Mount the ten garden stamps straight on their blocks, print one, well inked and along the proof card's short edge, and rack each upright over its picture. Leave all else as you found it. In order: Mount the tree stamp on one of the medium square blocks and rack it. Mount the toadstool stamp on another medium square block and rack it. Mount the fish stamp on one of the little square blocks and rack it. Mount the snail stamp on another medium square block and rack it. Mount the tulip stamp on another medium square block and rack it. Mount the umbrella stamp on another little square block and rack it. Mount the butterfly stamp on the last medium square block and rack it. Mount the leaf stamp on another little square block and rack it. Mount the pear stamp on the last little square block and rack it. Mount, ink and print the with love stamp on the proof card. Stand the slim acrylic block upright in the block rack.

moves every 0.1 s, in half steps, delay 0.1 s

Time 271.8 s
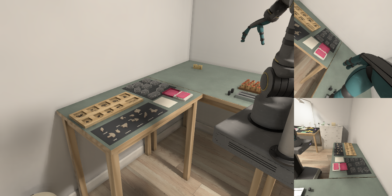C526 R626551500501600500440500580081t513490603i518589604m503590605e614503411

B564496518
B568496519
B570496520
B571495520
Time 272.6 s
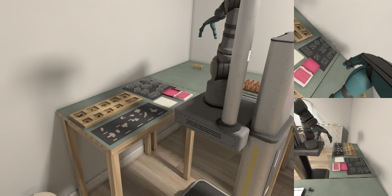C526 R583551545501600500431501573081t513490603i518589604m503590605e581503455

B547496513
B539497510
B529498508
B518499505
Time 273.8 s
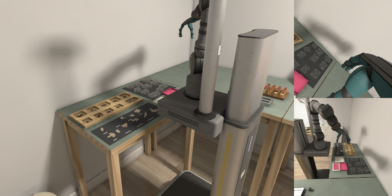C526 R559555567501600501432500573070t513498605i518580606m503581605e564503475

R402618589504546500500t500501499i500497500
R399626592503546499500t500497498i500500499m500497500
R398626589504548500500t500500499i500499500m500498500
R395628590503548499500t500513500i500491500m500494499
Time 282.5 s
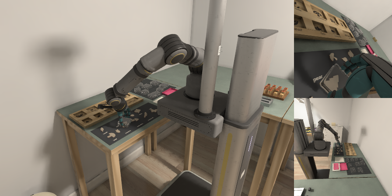C526 R468641470504600501530498595052t513506604i518570605m503571605e522543434

R501506503
R501486503499502497500
R500466507499498495500
R496444539498486492500
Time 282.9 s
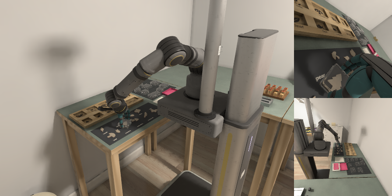C526 R468642470504600500530498595052t513506604i518570605m503571605e521543434

R493432579497470489500
R488448625497454489500
R485470653499444490500
R485490669500438493500
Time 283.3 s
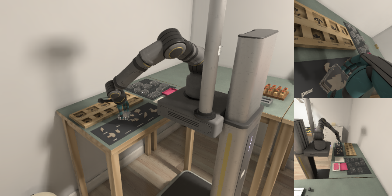C526 R467634479509600500518499598052t513506604i518570605m503571605e521537438

R486496677500434496500
R485496678501432498500
R485496678500432500500
R485498678502432501500
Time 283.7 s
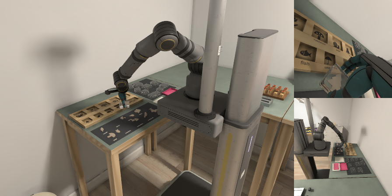C526 R465633506512599503483499598052t513506604i518570605m503571605e516533449

R488502678501432503500
R486504672501434503500
R485508662501438503500
R488514632501450503500
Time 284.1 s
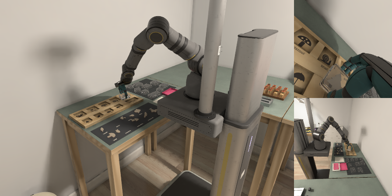C526 R463633534511599507448499585052t513506604i518570605m503571605e510530469

R492524597501462503500
R495526557
R497526529
R500518512499496502500
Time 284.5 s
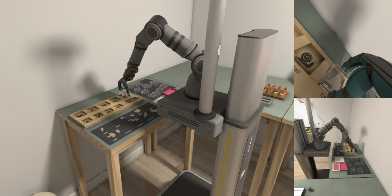C526 R462637552508599510429499570052t513506604i518570605m503571605e510532492

hold
hold
hold
hold
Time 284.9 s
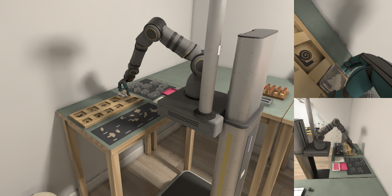C526 R462639553507599510428499569052t513506604i518570605m503571605e510532492

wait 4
R500502500
R500504500499502497500
R498508499
R498510499498502499500
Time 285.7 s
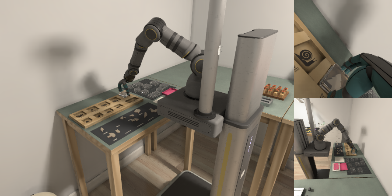C526 R461640553508599510428499570052t513506604i518570605m503571605e509533492

R502512501493500508500
R504512505488500514500
R504508505489500512500i499493500
R502504504492500507500
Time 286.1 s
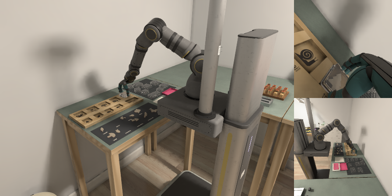C526 R462641553504600506429499570052t512506604i518570605m503571605e510533495

hold
hold
hold
hold
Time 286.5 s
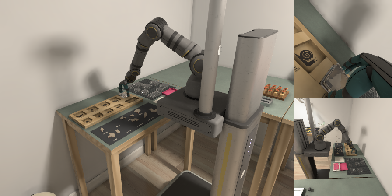C526 R462642553503600503429500570052t512506604i517570605m503571605e511533498

R502498501
R502494501
R503494502
R503496502501500498500
R503500499510500490500
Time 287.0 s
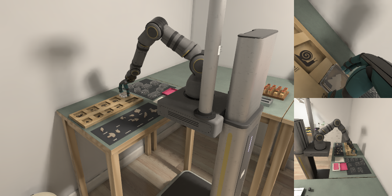C526 R462641553503600503429500570052t513506604i517570605m503571605e512532498

R499504495520500481500
R497504494519500483500
R498502496
hold
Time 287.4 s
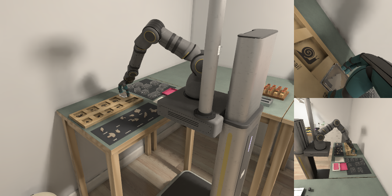C526 R462642553510599511428500570052t513507604i517571605m503571605e508535492

R500500500
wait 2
Rt500508500i500494500m501497500
Rt500503500i500498500m500499500
Rt500499500i500501500m500501500
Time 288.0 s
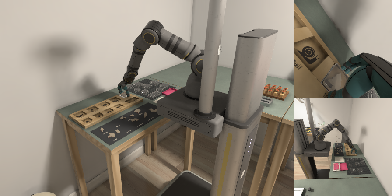C526 R462642553511599512428499570052t513507604i517571605m504572605e507536490

R502500501t500499500i500501500m500501500
Rt500498500i500502500m500502500
Rt500498500i500502500m500502500
Rt500495500i500505500m500505500
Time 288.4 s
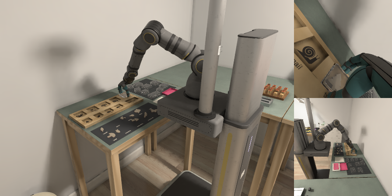C526 R462642553511599512428499570056t512505604i517573605m503573605e507536490

Rm500504500
hold
Rt500499500
R501496503
R503484506498500503500
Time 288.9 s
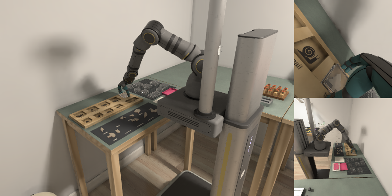C526 R462642553511599512428499570064t512501604i517578605m503577605e507536490

R508470518493500508500
R523462552490502510500
R539462592489502512500
R554472630489502512500
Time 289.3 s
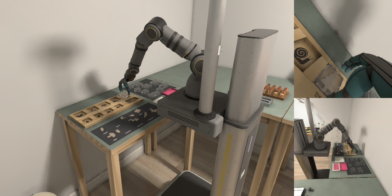C526 R463638557508599509429499570064t512501604i517578605m503577605e510532494

R561484651489502512500
R564490662492502509500
R563492663496504507500
R560496652
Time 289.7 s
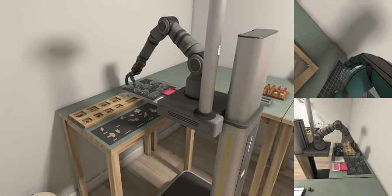C526 R472636579503600503430500571064t512501604i517578605m503577605e527532520

R556502634501504503500
R546512600
R532518565
R516518532
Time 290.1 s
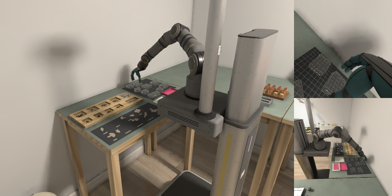C526 R480637600502600503431499572064t512501604i517578605m503577605e545544536

hold
hold
hold
hold
hold
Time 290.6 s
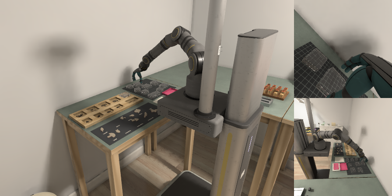C526 R482639602502600503431499572064t512501604i517578605m503577605e547548539

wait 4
R500508500
R499518502500502500500
R501526503
R502526501
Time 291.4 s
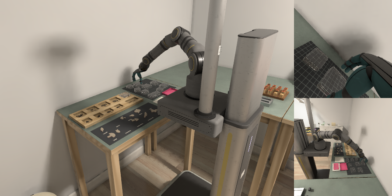C526 R482640603502600503431499573064t512501604i517578605m503577605e547548539

R502520501
R503512499
hold
hold
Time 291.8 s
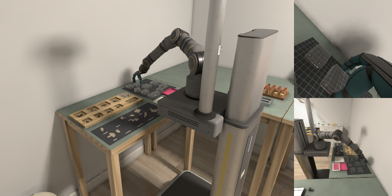C526 R482643603502600503432499573064t512501604i517578605m503577605e545550539

R500500500
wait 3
Re490496497
Re482492492
Re476490489
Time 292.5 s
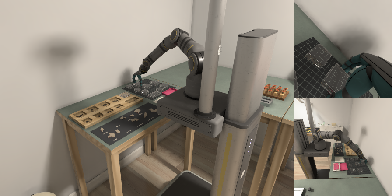C526 R482644602502600503432499573064t512501604i517578605m503577605e545550539

Re476490489
Re475490488
hold
Re478494490
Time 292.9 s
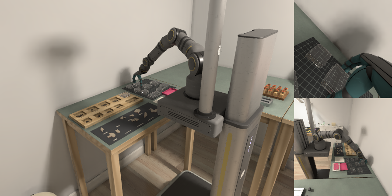C526 R482644603502600503432499573064t512501604i517578605m503577605e541549537

Re480496491
Rt500504500i500497500m500497500e478496490
R499500502t500505500i500495500m500495500
R496500502t500505500m500495500
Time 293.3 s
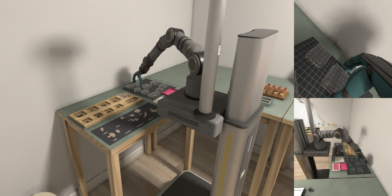C526 R482644603502600503432499573062t512502604i517576605m503576605e538548536

Rt500505500i500495500m500495500
Rt500505500i500495500m500495500
R500500500t501500500i500495500m500495500
Rt500503500i500499500m500499500
Rt501507500i500497500m500499500
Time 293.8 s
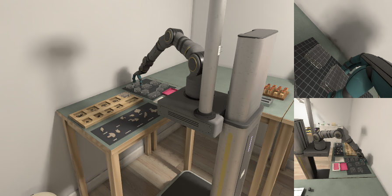C526 R482644603502600503432499573053t512505604i517571605m503571605e537548535

Rt500513500i500495500m500499500
Ri500494500m500497500
R500496500t500513499i500493499m500496499
R500478500i500492500m500495499
R496458491
R491438456
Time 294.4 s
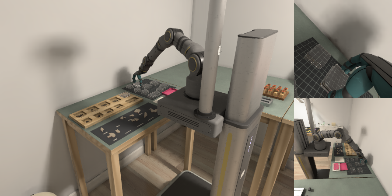C526 R482643603502600503432499573051t512507604i517571605m503571605e537548535

R485432415
R477448371
R471470342
R468488327
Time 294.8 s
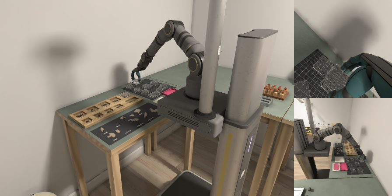C526 R479634592501600504432498573051t512507604i517571606m503571605e536535528

R470496321
R473498316
R476500313e461452387
R476500313e466460383
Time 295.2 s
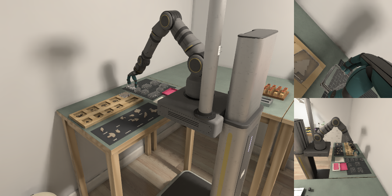C526 R474632564501600504432498573051t512507604i518571606m503571605e529524512

R476500318e470470381
R473500323e471480375
R472500324e477488371
R470502323e485494369
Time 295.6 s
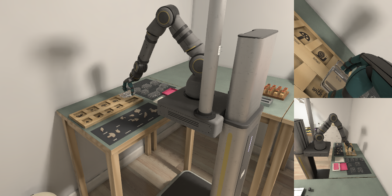C526 R469632534501600504432498573051t512507604i518571606m503571605e523518493

R471502319
R469500318e504502394
R472498317
R471496319
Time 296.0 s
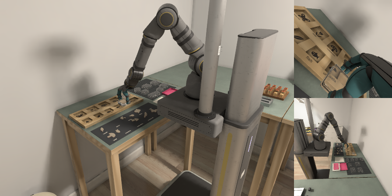C526 R464633506501600504432498573051t512507604i518571606m503571605e521518473

R472498320
R471500319
R472502320
R478502330
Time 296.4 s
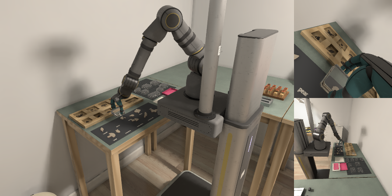C526 R459632477501600504432498573051t512507604i518571606m503571605e522519464

R483502349
R487500386
R491498423
R493498459
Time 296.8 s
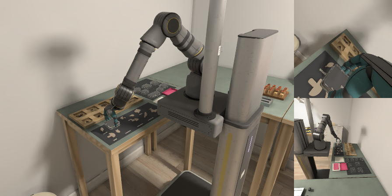C526 R455633450502600504432498573051t512507604i518571606m503571605e519525456

hold
hold
R500498500
hold
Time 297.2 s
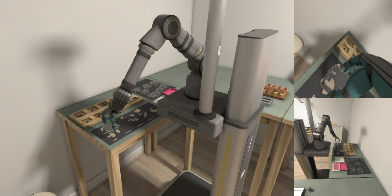C526 R455633446502600504432499573051t512507604i518571606m503571605e519526455

hold
hold
hold
R500498504
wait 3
R501502503
R499516506
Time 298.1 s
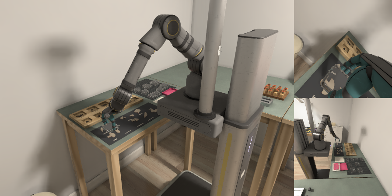C526 R454633446502600503432499573051t512507604i518571606m503571605e519526455

R496532507e488520484
R496546507
R498550503
R501544503
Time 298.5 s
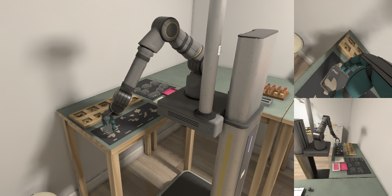C526 R454637447502600503432499573051t512507604i518571606m503571605e517528454

R500532504
R498518503
R499504502
R502482501501500498500t502512499
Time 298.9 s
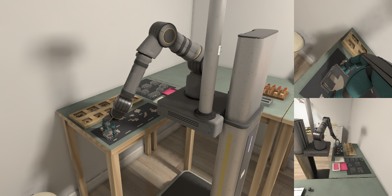C526 R454643447502600504432499573051t512507604i518571606m503571605e515532452

R499460509505496496500
R487442546506474494500
R474436589507448495500
R471452615507432495500
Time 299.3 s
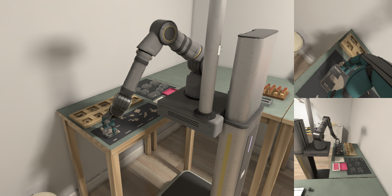C526 R453638448503600505429498571051t514507604i518571606m503571605e516529454

R472472620506430497500e517464547
R477490616506432497500t499512500
R480500611505434496500e494488563
R481502609503436495500e486494612
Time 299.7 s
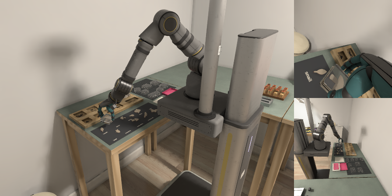C526 R449633467502599510408497539051t514507604i518571606m503571605e519522462

R480502606502436497500e487500654
R477500607500436500500
R471496610499432502500
R466492619499426502500
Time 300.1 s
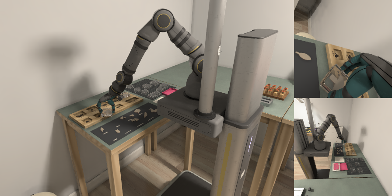C526 R446634484501599513400500505051t512507605i518571606m503571605e517522483

R462490630498422503500
R454490651498412503500
R452494664497408505500
R459508652497418505500
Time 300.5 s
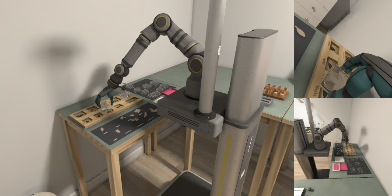C526 R441634503497599511407501463051t512507605i518571606m503571605e522532514

R473524618497438505500
R488534569498464503500
R495532532
hold
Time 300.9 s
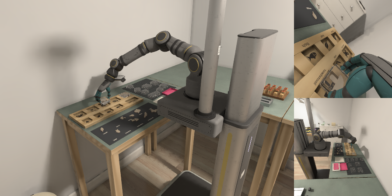C526 R435636525491599507429499430051t512507605i518571606m503571605e524554529

hold
hold
hold
hold
hold
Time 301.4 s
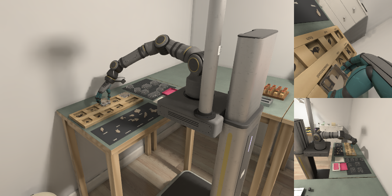C526 R435639526490599507430498428051t512507605i518571606m503571605e523557529

hold
R501498498
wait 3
R500502500501500498500
R498504499
R500508496
R503510495499500497500
